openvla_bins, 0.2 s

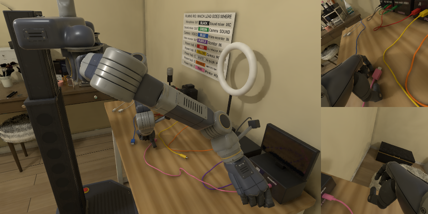R 272 255 552, 35 79 50, 30 41 -86, 11, tips 17 29 106, 17 65 108, 6 43 74, -10 40 66, -22 39 59. L -39 176 958, 22 84 49, 35 40 -85, 24, tips 16 -20 106, 17 -73 107, 6 -44 70, -10 -41 61, -22 -40 55. Base. Camera 567, 0 -91 -43

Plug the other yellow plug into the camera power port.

128 128 128 128 128 128 28 128 128 128 128 128 128 128 128 128 128 128 128 128 128 128 128 128 128 128 128 128 61 128 128 128 128 128 128 128 128 129 129 129 130 127 128 130 128 128 128
